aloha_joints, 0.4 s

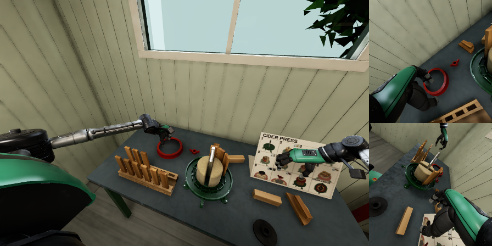R joints 55 32 -40 47 86 -84 -83, 563 -266 272, 0 0 -100, 13 99 0, 65, tips 15 6 124, 21 87 126, 4 87 126, -13 87 122, -27 89 109. L joints 46 67 -63 99 46 -49 45, 518 338 268, 1 0 -100, -100 -6 -1, 36, tips 14 -21 124, 23 -72 125, 6 -72 126, -10 -40 66, -21 -39 59. Torso joints 434. Base. Camera 82 35 769, 75 32 -58, 39 -92 0
[0.808, 1.178, -1.097, 1.733, 0.802, -0.855, 0.793, 0.37, 0.014, -0.021, 0.124, 0.023, -0.072, 0.125, 0.006, -0.072, 0.126, -0.010, -0.040, 0.066, -0.021, -0.039, 0.059, 0.966, 0.554, -0.690, 0.813, 1.495, -1.463, -1.453, 0.68, 0.015, 0.006, 0.124, 0.021, 0.087, 0.126, 0.004, 0.087, 0.126, -0.013, 0.087, 0.122, -0.027, 0.089, 0.109, 0.434, 0.000, 0.000, 0.000]

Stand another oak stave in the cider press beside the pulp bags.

[0.727, 1.365, -1.095, 1.721, 0.961, -0.668, 0.645, 0.37, 0.015, -0.021, 0.124, 0.023, -0.072, 0.125, 0.006, -0.072, 0.126, -0.010, -0.040, 0.066, -0.021, -0.038, 0.059, 0.966, 0.554, -0.690, 0.812, 1.494, -1.462, -1.453, 0.67, 0.015, 0.006, 0.125, 0.021, 0.087, 0.126, 0.004, 0.087, 0.126, -0.013, 0.088, 0.122, -0.027, 0.088, 0.109, 0.434, 0.000, 0.000, 0.000]
